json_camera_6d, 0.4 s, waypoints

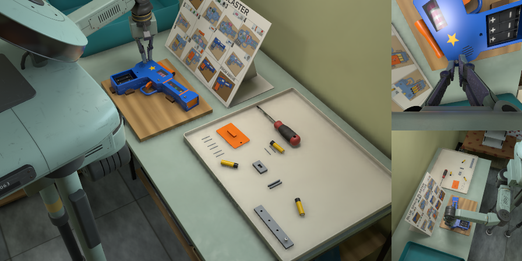R -168 -256 1573, 2 71 71, -97 20 -16, 8. Base. Camera 1004, -3 -71 -71
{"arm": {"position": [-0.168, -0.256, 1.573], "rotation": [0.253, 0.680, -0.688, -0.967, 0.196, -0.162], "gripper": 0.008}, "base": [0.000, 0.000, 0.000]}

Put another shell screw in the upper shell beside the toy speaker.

{"arm": {"position": [-0.162, -0.254, 1.573], "rotation": [-0.543, 0.605, -0.583, -0.839, -0.370, 0.398], "gripper": 0.000}, "base": [0.000, 0.000, 0.001]}
